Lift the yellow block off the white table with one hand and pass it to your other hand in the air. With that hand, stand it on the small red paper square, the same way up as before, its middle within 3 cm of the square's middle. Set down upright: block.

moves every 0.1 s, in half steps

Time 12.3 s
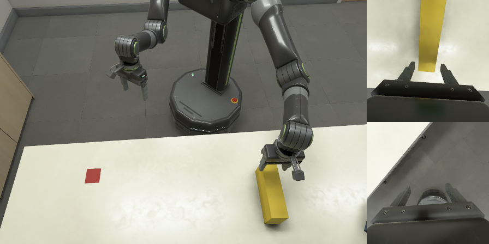C557 R450700415500599486417507555092e467679487 L573700335500600500400500498067e592661405

L500496504500500500500
hold
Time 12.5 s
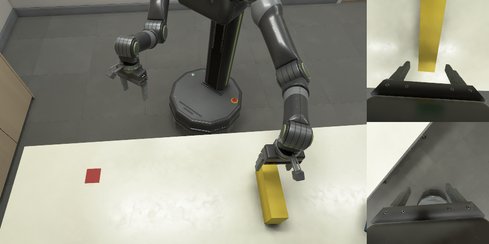C557 R450700415500599486417507555092e467679487 L573700335500600500400500498092e592661405

L500500504
L501514504
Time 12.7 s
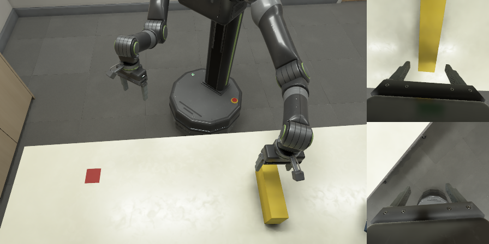C557 R450700415500599486417507555092e467679487 L573700335500600500400500498092e592661405

L501532504
L500554504
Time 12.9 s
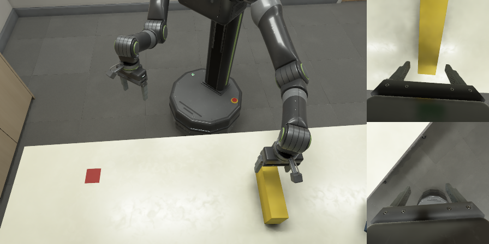C557 R450700415500599486417507555092e467679487 L573705335500600500400500498092e592662406

L500568502
L500564504
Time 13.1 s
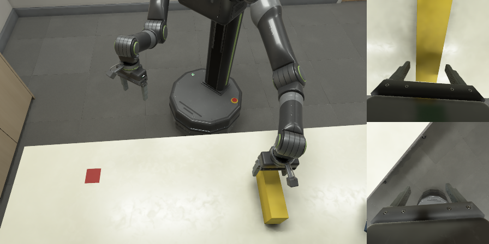C557 R450700415500599486417507555092e467679487 L573713335500600500400500498092e590665406

L500550504
L500532502
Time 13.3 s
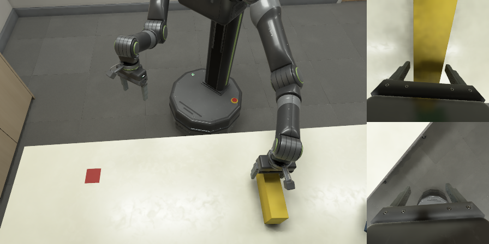C557 R450700415500599486417507555092e467679487 L573718335500600500400500498092e589668407

L500520504
hold
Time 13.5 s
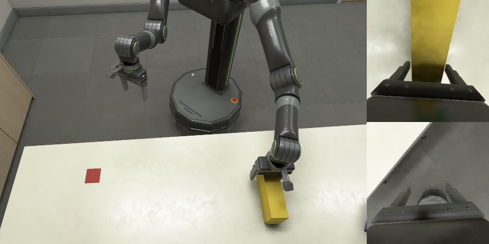C557 R450700415500599486417507555092e467679487 L573720335500600500400500498092e589669407

hold
L501496504
hold
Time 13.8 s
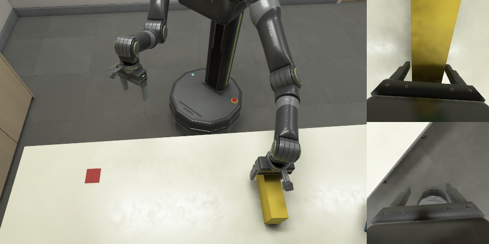C557 R450700415500599486417507555092e467679487 L573720335500600500400500498092e589669407

L500498504500500500460
L500498504500500500460
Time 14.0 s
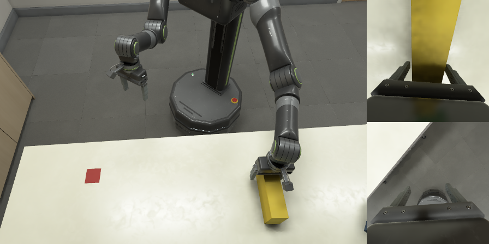C557 R450700415500599486417507555092e467679487 L573721335500600500400500498092e589669407

L500496504500500500460
hold
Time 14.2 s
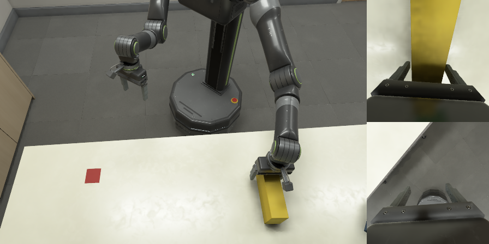C557 R450700415500599486417507555092e467679487 L573720335500600500400500498090e589669407

hold
L501496504498500500460
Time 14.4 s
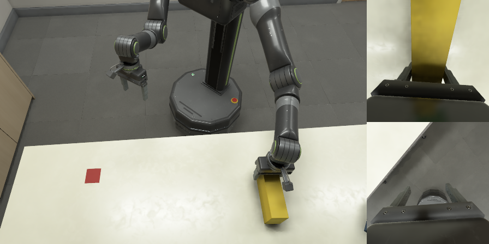C557 R450700415500599486417507555092e467679487 L573720335500600500400500498061e589669407

L501498504498500500460
L500498504500500500460
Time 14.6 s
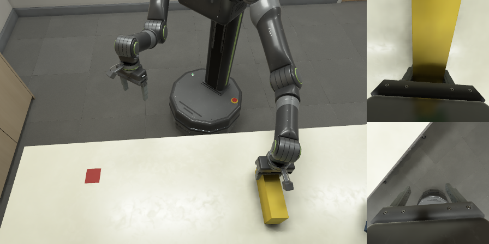C557 R450700415500599486417507555092e467679487 L573720335500600499400500498054e589669408

L500498504500500500490
L500498504500500500490
L500496504500500500490
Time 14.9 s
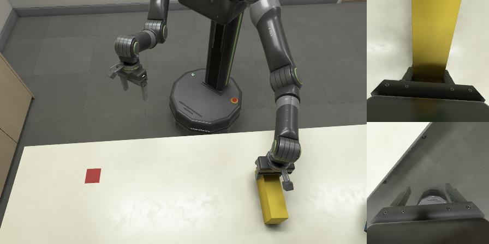C557 R450700415500599486417507555092e467679487 L573720335500600499400500498054e589669407

L500482504
L500462504
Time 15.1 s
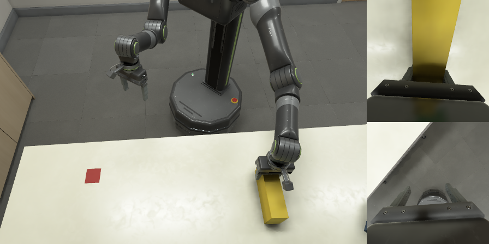C557 R450700415500599486417507555092e467679487 L573720335500600500400500498054e589668407

L500428504
L500406504
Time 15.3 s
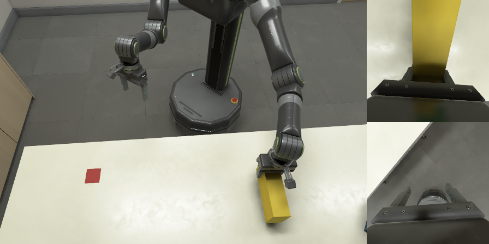C557 R450700415500599486417507555092e467679487 L573713335500600500400500498054e591666407

L501412504
L500438504
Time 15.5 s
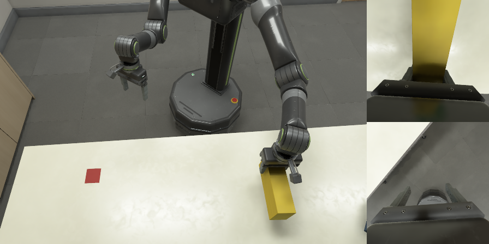C557 R450700415500599486417507555092e467679487 L573703335500600500400500498054e592662405

L500468504
L500488504
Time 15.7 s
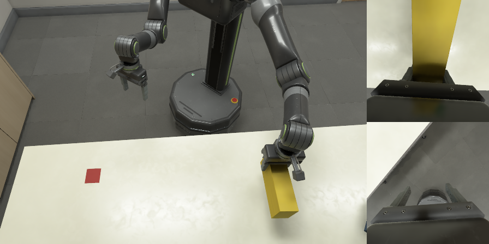C557 R450700415500599486417507555092e467679487 L573699335500600500400500498054e592661405

hold
hold
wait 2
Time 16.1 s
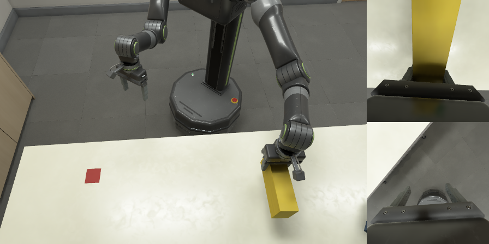C557 R450700415500599486417507555092e467679487 L573699335500600500400500498054e592660405

L500496502
hold
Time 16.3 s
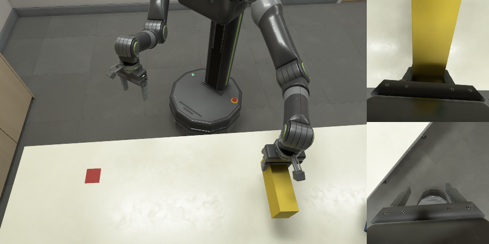C557 R450700415500599486417507555092e467679487 L573699335500600500400500498054e592660405

hold
hold
R500496502496496500500 L491496507498508500500
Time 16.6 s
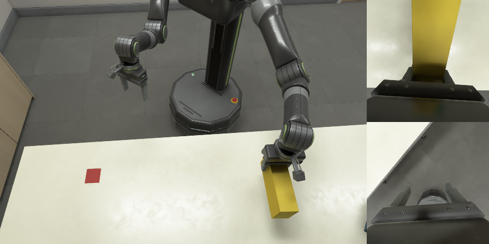C557 R450700415500599486417507555092e467679487 L573699335500600500400500498054e592660405

R500492500492494499500 L481496508498516500500
R498490498490492501500 L469494510500524500500
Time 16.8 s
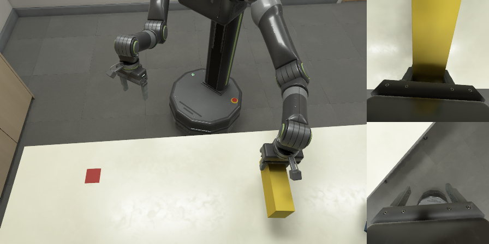C557 R450700415500599484416509553092e467679487 L571699336501600499400501504054e591661405

R499486494488488502500 L460492511500532500500
R501486492486486500500 L456494511500536500500
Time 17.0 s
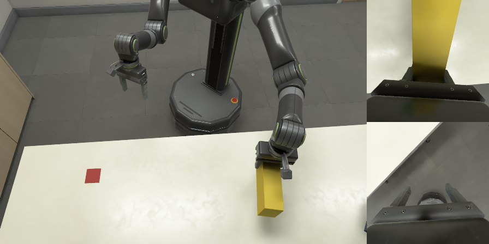C557 R449699414500598479413511549092e467680487 L567699336501600500401501516054e589662405

R501486494486486500500 L456494511500536500500
R499486494486488500500 L456494513498534500500
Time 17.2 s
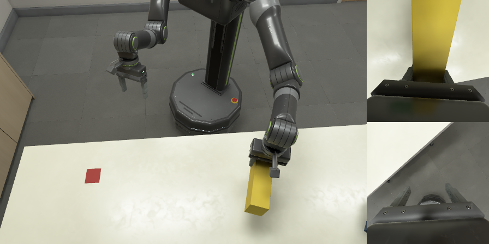C557 R450697413502597474411513543092e467681488 L562699337501600500404501530054e586663404

R499486494484488500500 L458492513498534502500
R501486494484488500500 L458494511500536502500
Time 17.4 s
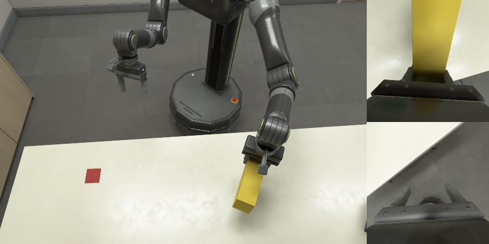C557 R449696412503595469409516538092e467682489 L557698338500600499409500542054e584664404

R501486494486488502500 L456494511500536500500
R501486492486486502500 L456494511500534500500
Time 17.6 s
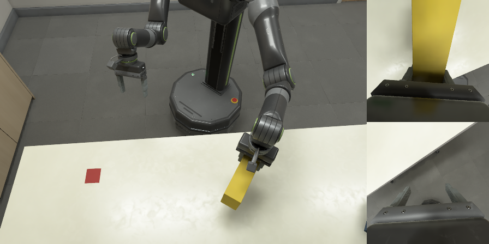C557 R450694411504593464407517533092e467683489 L552698339500600500416500554054e580665404

R501486492486486500500 L458494511498534500500
R499484494486488500500 L458492513498536500500
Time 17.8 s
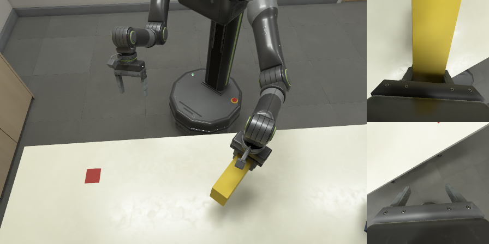C557 R450693410506591459405518527092e467683490 L548698340500600500424501565054e577665404

R499484494486488500500 L458494513500536500500
R501486494486486500500 L458494511500534500500
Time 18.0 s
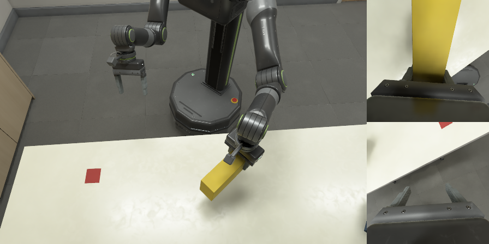C557 R450691409508589455404519522092e466684491 L543697341501600500434501575054e574666404

R501486492484488500500 L456494511500534502500
R501486492484488500500 L456492511500536502500
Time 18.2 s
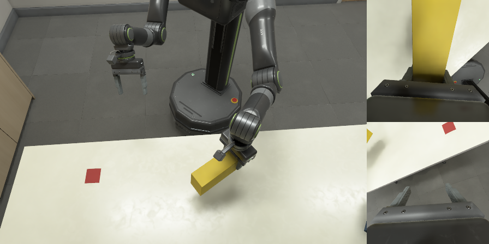C557 R450690407510586450403520516092e465685491 L538697342500600500444500583054e570666403

R503486492486486502500 L458494513500536500500
R503486492486486502500 L458494511498534500500
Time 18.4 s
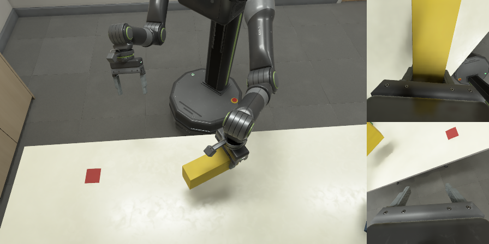C557 R450689406512583446403520509092e465685492 L533697342500600500456500590054e566666403

R501486492486488500500 L458494511498534502500
R501484494486488500500 L456492511500536502500
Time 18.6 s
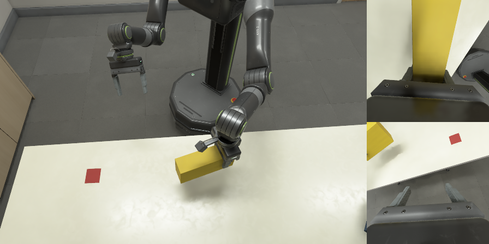C557 R450688405514581443402520505092e464686492 L530697343500600500465500594054e563667404

R503484494486488500500 L456492513500536500500
R503486492486488500500 L458494513500534500500
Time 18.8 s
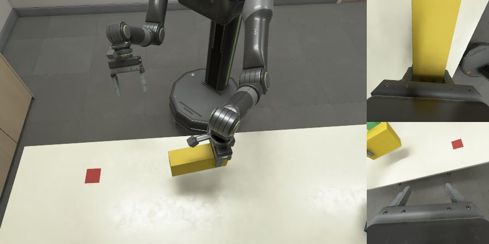C557 R450686404517577439402520498092e463686493 L524696344500600500482500598054e559666404

R503486492484486500500 L458494511500534500500
R503486492484486500500 L456494511500536502500
